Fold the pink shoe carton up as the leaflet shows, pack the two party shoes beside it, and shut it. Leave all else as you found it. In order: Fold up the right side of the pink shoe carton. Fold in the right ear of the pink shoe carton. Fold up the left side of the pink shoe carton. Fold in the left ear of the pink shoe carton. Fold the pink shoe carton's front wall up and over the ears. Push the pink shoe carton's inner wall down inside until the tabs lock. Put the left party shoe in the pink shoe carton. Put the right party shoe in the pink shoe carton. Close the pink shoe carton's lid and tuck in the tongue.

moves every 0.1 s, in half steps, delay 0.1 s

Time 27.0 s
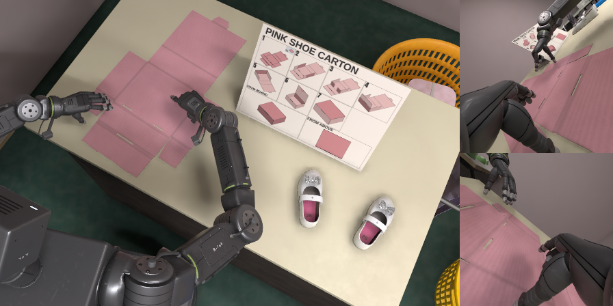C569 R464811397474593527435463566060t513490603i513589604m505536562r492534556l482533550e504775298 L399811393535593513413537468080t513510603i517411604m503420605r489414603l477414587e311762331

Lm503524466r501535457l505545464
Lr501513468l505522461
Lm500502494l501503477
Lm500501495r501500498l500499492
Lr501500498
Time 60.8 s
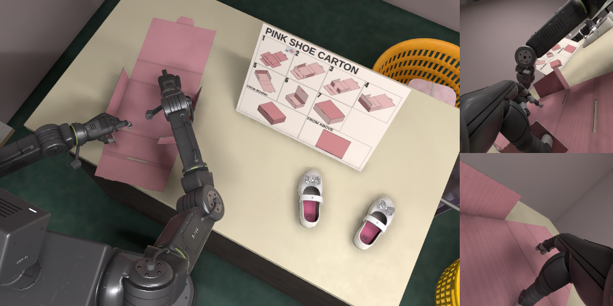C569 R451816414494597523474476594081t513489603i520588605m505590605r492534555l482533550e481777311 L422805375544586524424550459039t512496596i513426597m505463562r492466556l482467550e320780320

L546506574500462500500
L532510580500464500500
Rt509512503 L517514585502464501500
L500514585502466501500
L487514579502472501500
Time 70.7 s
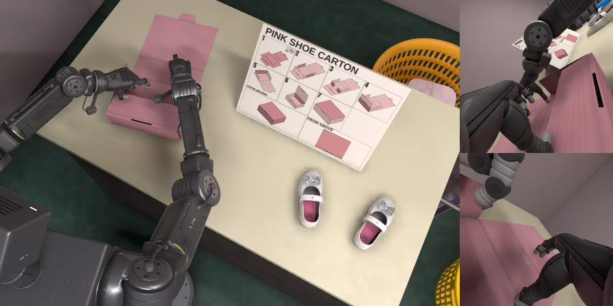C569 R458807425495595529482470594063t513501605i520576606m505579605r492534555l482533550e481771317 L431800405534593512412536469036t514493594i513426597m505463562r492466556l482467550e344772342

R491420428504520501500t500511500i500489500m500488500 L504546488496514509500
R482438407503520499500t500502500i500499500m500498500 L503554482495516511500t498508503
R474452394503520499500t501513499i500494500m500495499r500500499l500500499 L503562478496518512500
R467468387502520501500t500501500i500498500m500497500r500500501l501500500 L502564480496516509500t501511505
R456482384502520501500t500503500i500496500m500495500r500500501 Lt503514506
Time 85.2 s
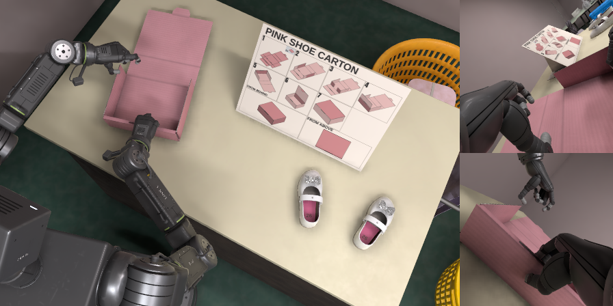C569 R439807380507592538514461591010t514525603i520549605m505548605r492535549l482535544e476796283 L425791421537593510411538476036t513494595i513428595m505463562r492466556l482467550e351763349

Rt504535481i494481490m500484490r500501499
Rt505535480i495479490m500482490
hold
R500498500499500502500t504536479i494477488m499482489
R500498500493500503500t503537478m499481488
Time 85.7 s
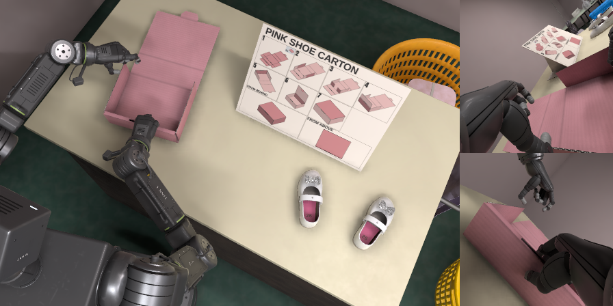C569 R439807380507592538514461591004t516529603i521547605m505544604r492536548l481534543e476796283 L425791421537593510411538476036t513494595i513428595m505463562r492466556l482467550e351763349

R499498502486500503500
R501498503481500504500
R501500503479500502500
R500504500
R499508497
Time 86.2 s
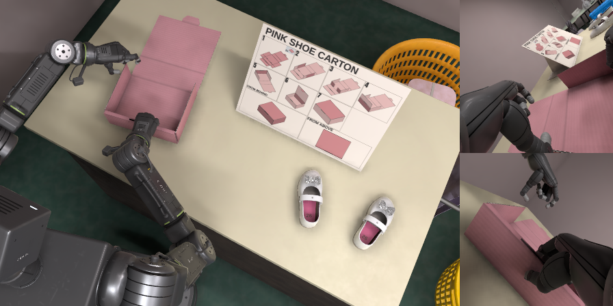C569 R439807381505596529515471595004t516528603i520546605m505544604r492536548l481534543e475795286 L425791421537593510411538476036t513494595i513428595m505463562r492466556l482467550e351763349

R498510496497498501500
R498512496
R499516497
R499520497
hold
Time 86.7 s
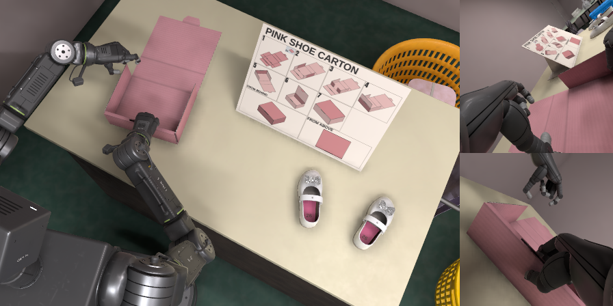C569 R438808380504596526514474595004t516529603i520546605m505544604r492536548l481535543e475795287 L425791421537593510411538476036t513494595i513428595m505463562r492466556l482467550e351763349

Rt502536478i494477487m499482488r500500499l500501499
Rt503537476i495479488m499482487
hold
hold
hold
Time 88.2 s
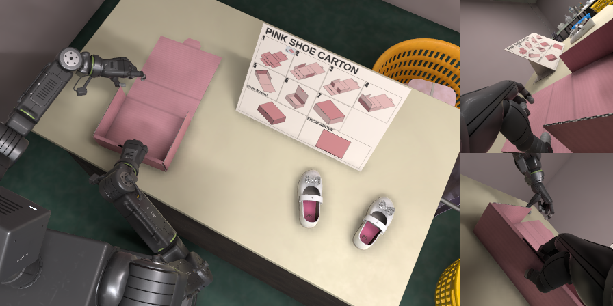C569 R431808359504597526514474596003t517530602i519548605m505544604r492536547l481535542e473800272 L427807415538593504408538490036t513494595i513428595m505463562r492466556l482467550e357767347

R512500496500492500500e511500491 L490512476500498500500e470518487
R527500497500482500500e527498482 L485504475500494500500
R544500499500470500500e558490479 L479498471500490500500
R558502501500460500500 L477498462500488500500t501500499
R565502504500454500500 L475498456500488500500t502500499
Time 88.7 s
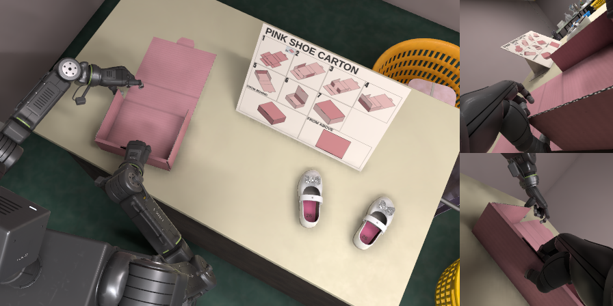C569 R435808359502597525506474597003t517530602i519547605m505544604r492536547l481535542e477799270 L424810411537593505408537488036t511494594i513428595m505463562r492466556l482467550e351771344

R568502508502454501500 L478498451500488500500
R567502512502454501500 L480500447498488499500t504500500
R567500515502454501500 L486500444498486499500t505500500
R563500517500452500500 L492502441498486499500
R563502522500454500500t502536477i496478489m498481487 L498500440500488500500t506500500
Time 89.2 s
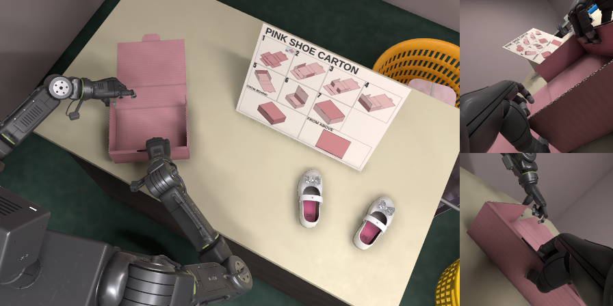C569 R447808361494597525473474593004t516530602i520547605m505545605r492536547l481535542e500790269 L419810401536593508409537480036t510494594i513428595m505463562r492466556l482467550e337776336

R560502522500454500500 L502502438500488500500
R559502524501454503500 L506502436501488498500t505500500
R556502524501454503500 L510502436499486497500
R555502529501454503500 L517500437498486499500
R555502533500456500500 L522500437498486499500
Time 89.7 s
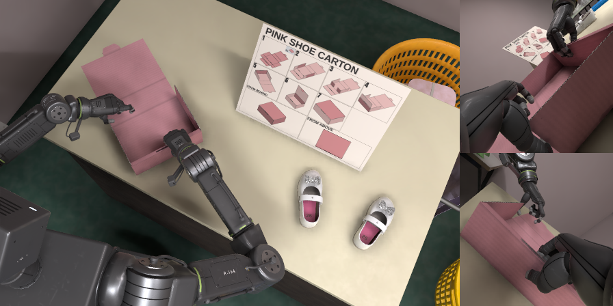C569 R460808366485597520440475576004t515530602i519547605m505546605r492536547l481535542e519772276 L420810387536593512412538471036t513494594i513428595m505463562r492466556l482467550e328780327

R552502534500454500500 L526498435500488500500
R548502536500454500500i496479489m498479485 L528498435500488500500
R543502537502454501500 L532498437500486500500
R539502539502454501500 L538500439500486500500t501499501
R534502538502454501500e470486574 L541500441500486500500t500499501
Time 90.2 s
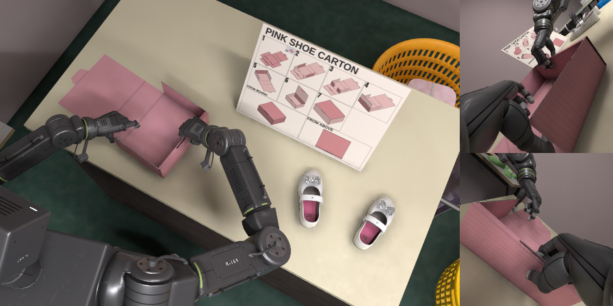C569 R470808373479597514419475552004t514530602i520547605m505547605r492536547l481535542e517768287 L426810374534593515415538462036t516494594i513428595m505463562r492466556l482467550e330787318

R528500534500458500500e470482574 L539500447500488500500t499499501
R524500529500464500500 L535500456500490500500
R517500521500474500500 L527498468t498500500
R510500514500482500500 L519498479500496500500
Rt506536477m498477484 L511498488t499501499
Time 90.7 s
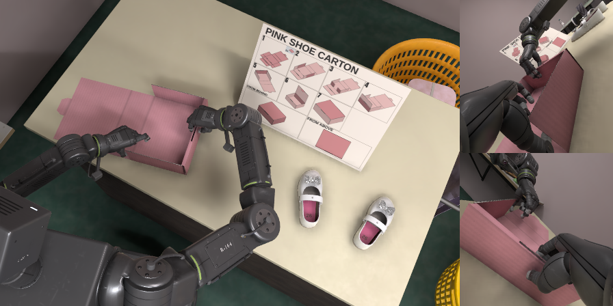C569 R475808379475596509408473530004t513530602i520546605m505547605r492536547l481535542e513765298 L433810365533593518418537456034t514493595i513428595m505463562r492466556l482467550e336792312

R501500503 L505500493500498500500
Lt500502499
hold
hold
Rt507536477
Lt501501500
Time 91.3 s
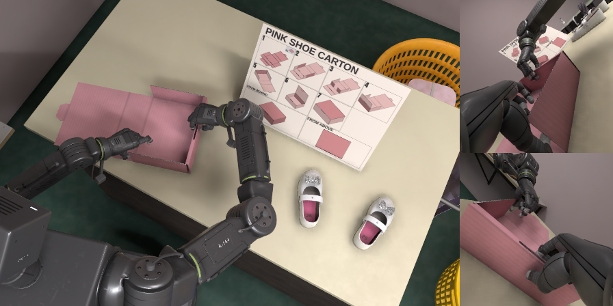C569 R476808380475597508407474526004t514530602i520546605m505547605r492536547l481535542e511765300 L434810364533593518419537455036t513494594i513428595m505463562r492466556l482467550e337794311

hold
Lt502501500
R498500499500500500500
Lt502501500
Lt502501500
hold
Rt508536477m498476483 Lt503501500
hold
B497493500
B492481500
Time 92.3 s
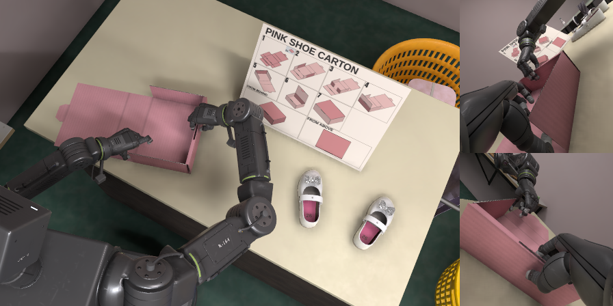C569 R476808380475597507407474525004t514530602i520546605m505547605r492536547l481535542e511765301 L434810364533593518419537455036t515494594i513428595m505463562r492466556l482467550e337793311

L502498497 B487468501
B483457501
Lt501500501 B479449500
B477444500
B476442501
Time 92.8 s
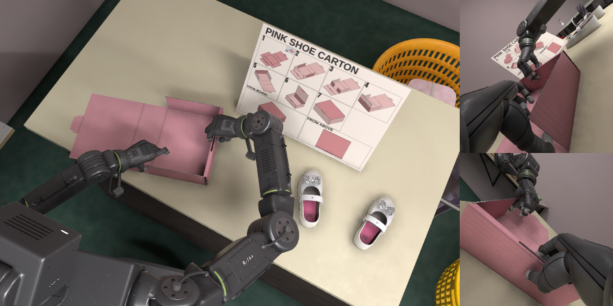C569 R491808369475597507407474525004t514530602i520546605m505547605r492536547l481535542e527765290 L450810353533593518419538455036t515495594i513428595m505463562r492466556l482467550e353794300

B477444501
Lt500500499 B480451500
B483460500
B488470500
B493483500
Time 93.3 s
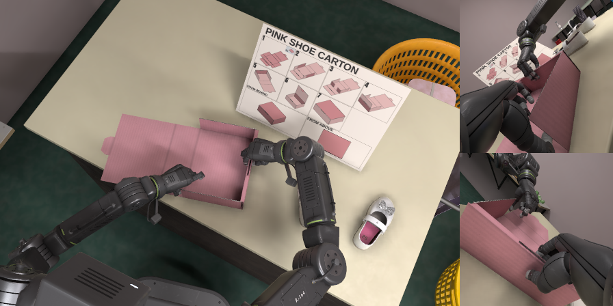C569 R515808352474596507407473525004t514530602i520546605m505547605r492536547l481535542e550765273 L474810336532593518419537455036t515494594i513428595m505463562r492466556l482467550e376793283

hold
Rt509536477m498476482
hold
hold
Lt501500501
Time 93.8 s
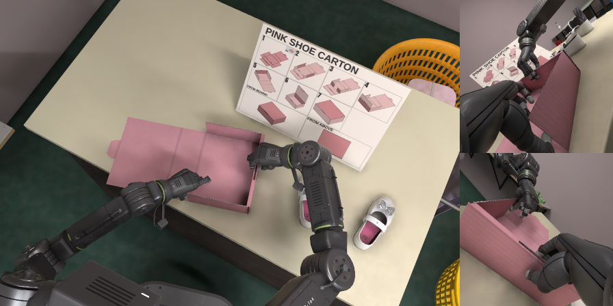C569 R518808350475597507407474525004t515530602i520546605m505547605r492536547l481535542e554765270 L477810334533593518419538455036t515494593i513428595m505463562r492466556l482467550e380793280

hold
hold
Lt501500500
Lt500499500
Lt500500499
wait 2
R498498499500500500500t505521491i497490496m499486492 L493498500
Rt500501500i500499500m500499500 L486498503t501500501
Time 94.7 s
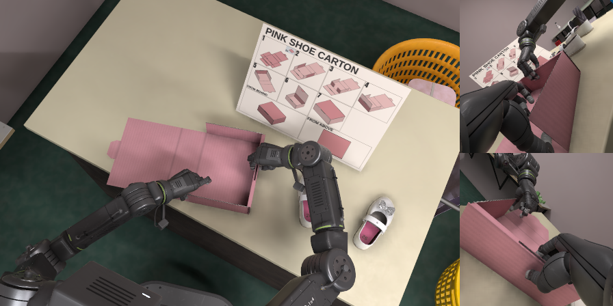C569 R519808350475597507407474525004t515530602i520546605m505547605r492536547l481535542e554765270 L477810334533593518419537455036t514494593i513428595m505463562r492466556l482467550e380793280

Rt500499500i500501500m500501500 L479498505
Rt501499500i501501500m501501500 L479500505t500500501
Rt501499499i500502499m500502499 L485500504t498500500
Rt501498499i500503499m500503499
Rt500492501i500510500m500510500r500498502l500500501 L496498499
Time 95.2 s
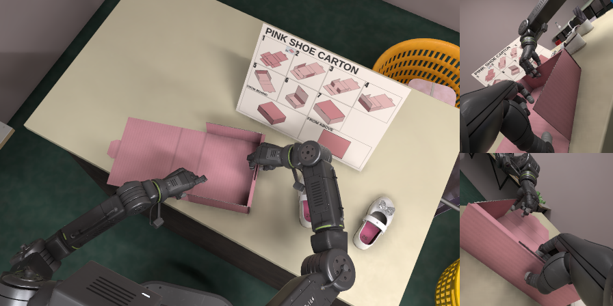C569 R519808350475597507407474525011t515526602i520550605m505550605r492536547l481535542e554765270 L474810335533593518419537455036t514494594i513428595m505463562r492466556l482467550e377792280

Rt499486501i500514500m500514500r500498505l501498503 Lt499500500
Rt498484502i500517500m500516500r500499504l500499504
Rt498490501r500500503l501498505
Rr500500502
Rl500500501
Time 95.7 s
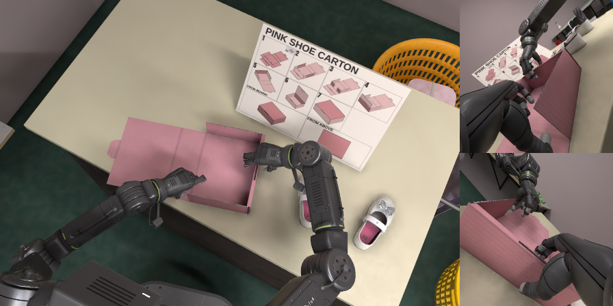C569 R519808350475597507407474525045t513510604i520568605m505568605r492534552l482533547e554765270 L474810335533593518419537455036t513494594i513428595m505463562r492466556l482467550e377792280

Rr500500502l500500501
R499496497l500500501 L498496499
R499484497r500500502e499486502 L498484499e502484501
R499468497l500500501e498468503 L498468499e502468501
R498448499e498452503 L499450497e501452503
R498436499r500500501e501444503 L499436497e501446506
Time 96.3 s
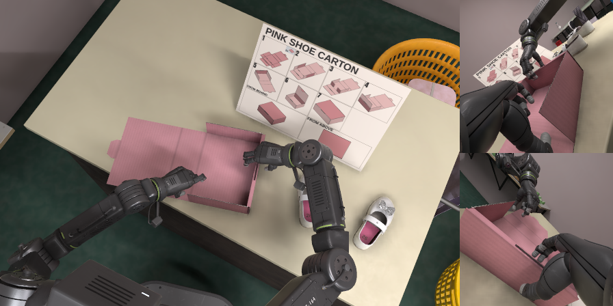C569 R519804350475597507407474525046t513510604i520569605m505569605r492534555l482533550e554760270 L474806335533593518419537455036t513494594i513428595m505463562r492466556l482467550e377788280

R498436499e501444503 L499436497e501446506
R498442499e499446502 L498442499e502448504
R498446499e499448502 L498446499e502448501
R499448497e498448503 L498448499e502448501
R499446497e499448502 L498446499e502446501
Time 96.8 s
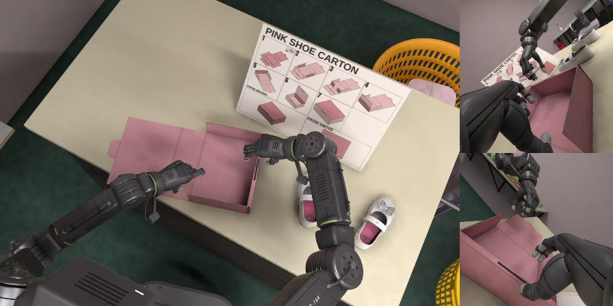C569 R519791350475597507407474525046t513510604i520569605m505569605r492534555l482533550e555749270 L474793335533593518419537455036t513494594i513428595m505463562r492466556l482467550e377777280

R499446497e498448503 L498448499e502446501
R498450499e496448502 L499450497e502446501
R497460498e493452503 L499462497e501450498
L499476497e501466498
L498490499
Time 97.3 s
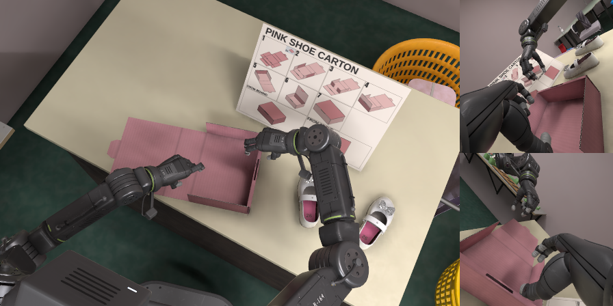C569 R519782350475597507407474525046t513510604i520569605m505569605r492534555l482533550e554739270 L474784334533593518419537455036t513494594i513428595m505463562r492466556l482467550e377766280

hold
hold
hold
hold
R513498482500516500500 L462494513500512500500
R527500465500532500500 L424492525500524500500
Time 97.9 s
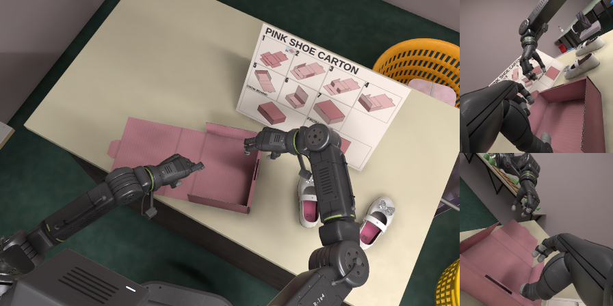C569 R519782349475597508407474527046t513510604i520569605m505569605r492534555l482533550e555739269 L473784335533593518418537456036t513494594i513428595m505463562r492466556l482467550e375765281

R538500453502544501500 L394488536500534500500
R539500447502548501500 L382488540500536500500e393402550
R540500445502550501500 L380488543500536500500e412410536
R540502445502550501500 L380488546498534499500
R541502448502548501500 L379490540499530497500
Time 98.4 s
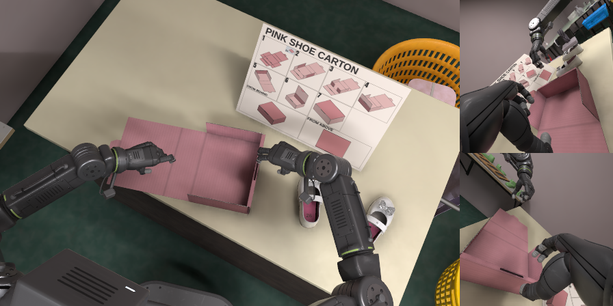C569 R527782341479596515420474554046t513510604i520569605m505569605r492534555l482533550e564739252 L452782342535593510410537476036t513494594i513428595m505463562r492466556l482467550e357750289

R541504448502548501500 L380494533499522497500
R541504448502548501500 L379500520
R539504447502548501500 L380504512500506500500
R539504447502548501500 L381508507
R539504447502548501500 L386508506
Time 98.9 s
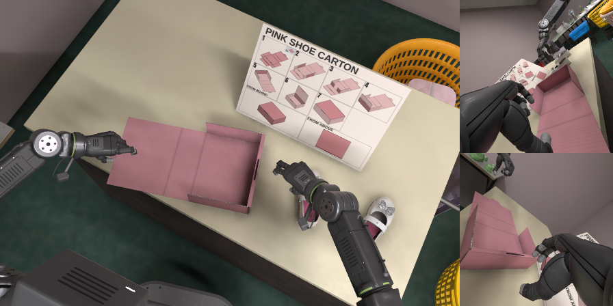C569 R537784329486596524447473580046t513510604i520569605m505569605r492534555l482533550e574730231 L424782347537593506408538487036t513494594i513428595m505463562r492466556l482467550e344740284

R538504449502548501500 L419506505
R538502449501548503500 L456502501
R537502447501548503500
R537502447502548501500 L497500498
R538504449500550500500
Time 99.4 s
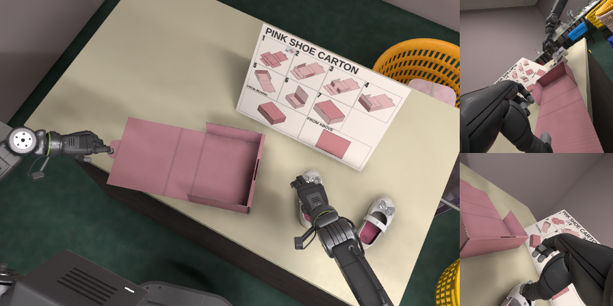C569 R545784319493596527475472593046t513510604i520569605m505569605r492534555l482533550e576724221 L414783348537593506408538487036t513494594i513428595m505463562r492466556l482467550e341737281

R539506451501550498500
R538516456500548500500
R536530459500544500500
R527556472496532499500
R516574484494518498500
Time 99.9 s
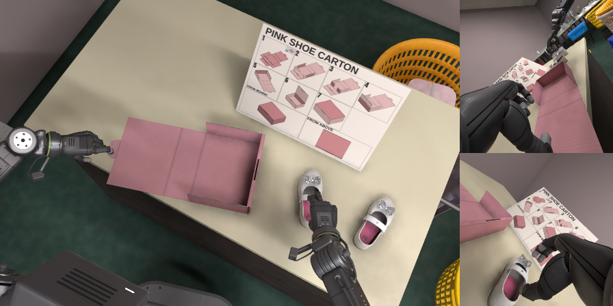C569 R553788310502596528507471596046t513510604i520569605m505569605r492534555l482533550e570730207 L414783348537593506408538487036t513494594i513428595m505463562r492466556l482467550e341737281

R506564495
R501536498496502499500
hold
hold
R499498497
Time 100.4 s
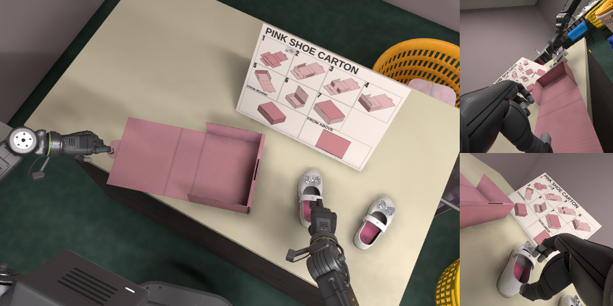C569 R554797309504597525512475596046t513510604i520569605m505569605r492534555l482533550e565739205 L414783348537593506408538487036t513494594i513428595m505463562r492466556l482467550e341737281

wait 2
R499526494497500501500t500501500i499499500
R498552492494500501500m500499500
R498568492492500502500
R499562494
R499542497
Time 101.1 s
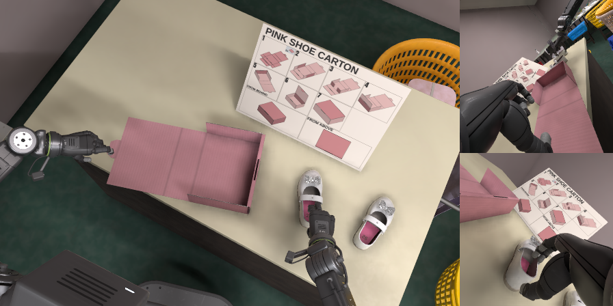C569 R554804308503597522512478597045t513510604i520568605m505568605r492534555l482533550e563741206 L414783348537593506408538487036t513494594i513428595m505463562r492466556l482467550e341737281

R498520499498500499500
hold
hold
R501498498
hold
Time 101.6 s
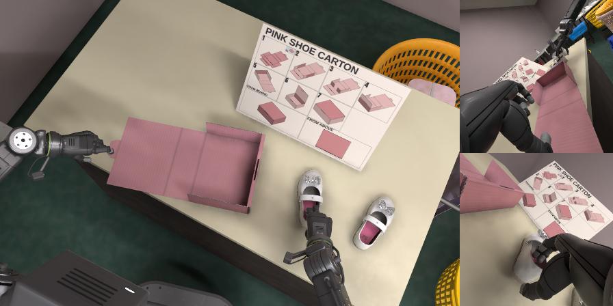C569 R554810308504598520512479597045t513511604i519568605m505568605r492534555l482533550e562744207 L414783348537593506408538487036t513494594i513428595m505463562r492466556l482467550e341737281

Rt500505500i500495500m500495500
hold
Rt500505500i500495500m500495500
Rt500504500i500496500m500495500
Rt500504500i500496500m500495500
Rt500504500i500496500m500495500
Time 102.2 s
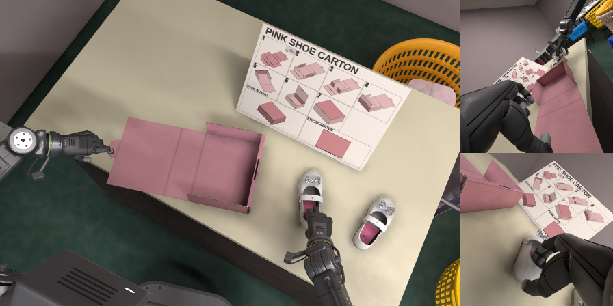C569 R554810308504598520512479597031t513517605i519561605m505560605r492534555l482533550e562744207 L414783348537593506408538487036t513494594i513428595m505463562r492466556l482467550e341737281

Rt500504500i500496500m500495500
Rt500504500i500496500m500495500
Rt500504500i500496500m500495500
Rt500505500i500496500m500495500
Ri500496500m500495500
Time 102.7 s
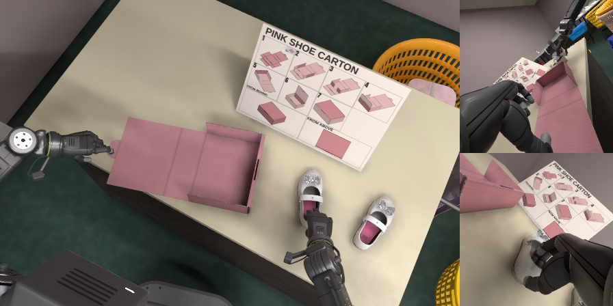C569 R554810308504598520512479597019t513522605i519555605m505553605r492534555l482533550e562744207 L414783348537593506408538487036t513494594i513428595m505463562r492466556l482467550e341737281

Rt500504500i500496500m500495500
Rt500505500i500496500m500495500
Rt500505500i500496500m500495500
Rt499505500i500496500m500499500
Rt499505500i500496500
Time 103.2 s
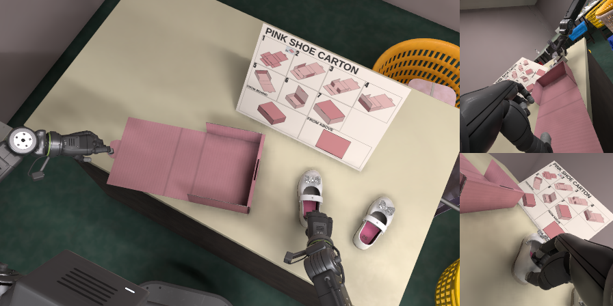C569 R554809308504598520512479597005t513530605i520549605m505547606r492534555l482533550e562744207 L414783348537593506408538487036t513494594i513428595m505463562r492466556l482467550e341737281

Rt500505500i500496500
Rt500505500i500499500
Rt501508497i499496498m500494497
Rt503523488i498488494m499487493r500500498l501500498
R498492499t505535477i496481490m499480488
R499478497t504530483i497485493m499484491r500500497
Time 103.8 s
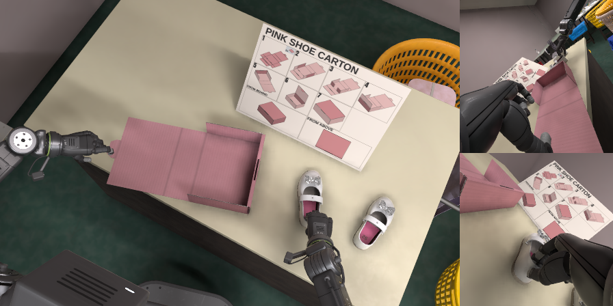C569 R554810308504598520512479597000t513535604i520546605m504546605r492534554l482533549e562744207 L414783348537593506408537487036t513494594i513428595m505463562r492466556l482467550e341737281

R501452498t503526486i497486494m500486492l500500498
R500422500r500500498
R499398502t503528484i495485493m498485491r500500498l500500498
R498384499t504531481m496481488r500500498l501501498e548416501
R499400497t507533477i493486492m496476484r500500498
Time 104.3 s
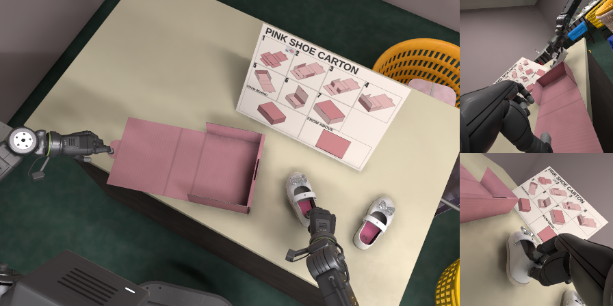C569 R554796308504598520512480597000t511536603i523543604m507549607r492534551l482533546e568734206 L414783348537593506408538487036t513494594i513428595m505463562r492466556l482467550e341737281

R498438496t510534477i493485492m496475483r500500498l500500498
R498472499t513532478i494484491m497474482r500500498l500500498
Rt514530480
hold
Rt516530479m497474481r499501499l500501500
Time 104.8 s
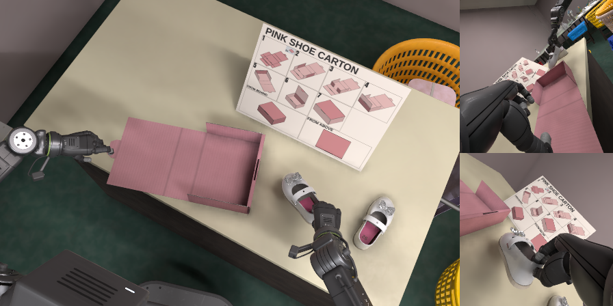C569 R554786308504598520512480597000t506539601i518544604m506549607r492534549l482534543e571727207 L414783348537593506408538487036t513494594i513428595m505463562r492466556l482467550e341737281

R497498498502502501500
R484490506509512504500
R469480513520526506500
R457472519526536508500
R449468521529540508500t517530479i497483490m497473480r500501499l500500499
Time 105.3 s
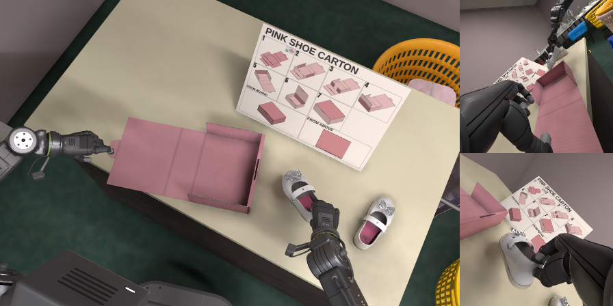C569 R552785309503597524518476595000t506540601i518544604m506549606r491535548l482535543e568733205 L414783348537593506408537487036t513494594i513428595m505463562r492466556l482467550e341737281

R439470528527540507500
R427476535525542505500
R410484545519542504500t518530479r500501500e365626557
R397490553516544501500e350616579
R382494557513542502500e338600592
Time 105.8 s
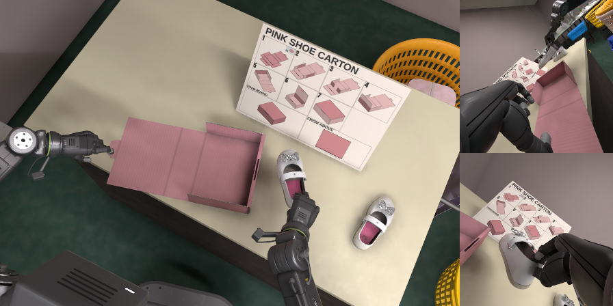C569 R537779317509591540549461578000t507539601i520544604m506549606r491536547l482535542e539764211 L414783348537593506408537487036t513494594i513428595m505463562r492466556l482467550e341737281

R375498557512538501500t518530479i496482490m497472479e325578590
R370500554507528500500e329552578
R374506549504518498500e351528567
R389518540498512499500
R410534532494508501500
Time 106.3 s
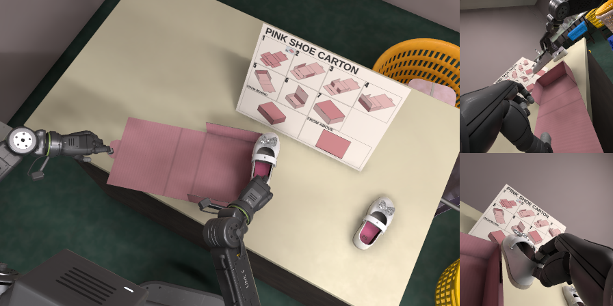C569 R514780328518589541564457564000t508539602i519545604m506548606r491536547l482535542e511775225 L414783348537593506408538487036t513494594i513428595m505463562r492466556l482467550e341737281

R442556523485504504500
R469570517481502506500m497472478
R489556509484500506500
R496530502491500503500
hold
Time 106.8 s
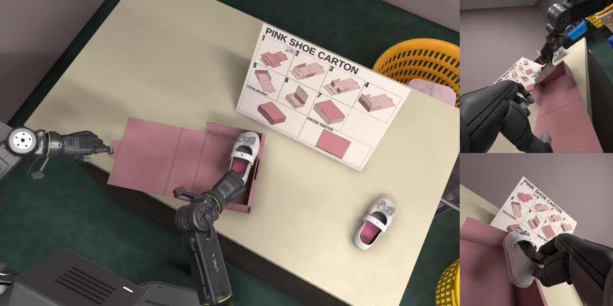C569 R501791333518593532568465565000t508539602i519545604m506548606r491536547l482535542e499775232 L414783348537593506408538487036t513494594i513428595m505463562r492466556l482467550e341737281

R502502497
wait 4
R504498498
hold
hold
hold
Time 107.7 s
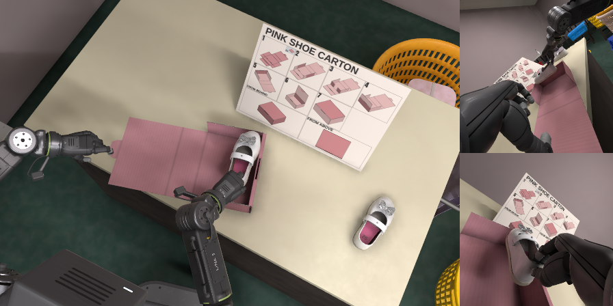C569 R501792333518594530568466565000t508539602i519544604m506548606r491536547l482535542e499775232 L414783348537593506408538487036t513494594i513428595m505463562r492466556l482467550e341737281

R505506496493492507500
R506516495485486511500
R509524494485486511500
R509528497487490508500
R508532498491494506500
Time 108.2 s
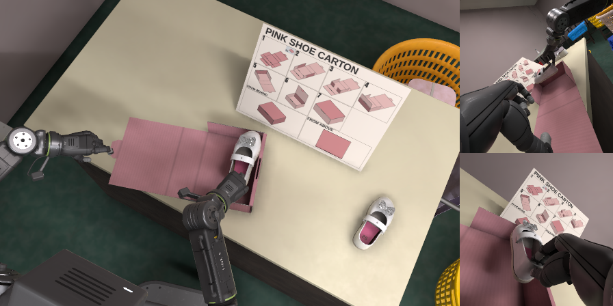C569 R502795332511596525565474572000t509538602i519544604m506548606r491536547l482535542e501775232 L414783348537593506408538487036t513494594i513428595m505463562r492466556l482467550e341737281

R509532501491496506500
R507532500494498505500t517533477e513500506
R506528499495500507500t516531479i497484491m498475481
R504524498497500505500i497481489m498474480
R505522496t515529481m498475481
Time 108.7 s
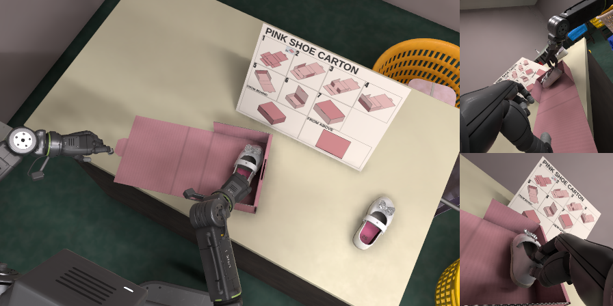C569 R503803332506598519564481575000t510538602i519545605m505547606r491536547l482535542e503775233 L414783348537593506408538487036t513494594i513428595m505463562r492466556l482467550e341737281

R503522495t515523487i497485492m498478484r500500499
R503522495499502502500t515526485i498483491m499477483
R501522496t514529481i496481489m498476481
R501520496499500502500t513534477i494480488m498474480
R501516496m498476481
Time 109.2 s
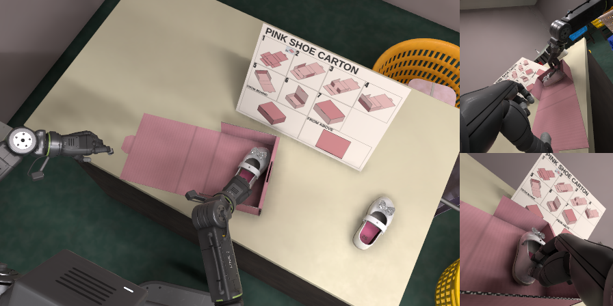C569 R503807332506598518564483574000t513536603i519546605m505545605r492536547l482535542e503775232 L414783348537593506408538487036t513494594i513428595m505463562r492466556l482467550e341737281

Rm499478482
Rt507534477m499480484
Rt503533478m499483487
Rt498530480m499488492
Rt492526481i498487493m500496499
